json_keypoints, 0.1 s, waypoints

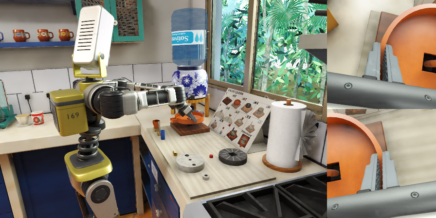R 633 -16 106, 61 -19 -77, -30 -95 0, 6. L 687 157 105, 61 -19 -77, -29 -96 0, 6. Base. Camera -221 -970 531, 53 81 -27, 83 -56 -4
{"right": {"points": [559.9, 7.4, 198.7, 636.9, -3.7, 106.4, 629.3, -28.1, 106.5]}, "left": {"points": [613.5, 180.1, 197.6, 683.1, 145.0, 105.4, 690.7, 169.7, 105.4]}, "base": [0.0, 0.0, 0.000]}

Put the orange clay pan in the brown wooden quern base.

{"right": {"points": [558.2, 6.4, 191.7, 635.4, -6.7, 100.2, 629.6, -25.8, 100.2]}, "left": {"points": [613.1, 180.5, 191.7, 683.6, 148.2, 99.6, 689.5, 167.4, 99.6]}}
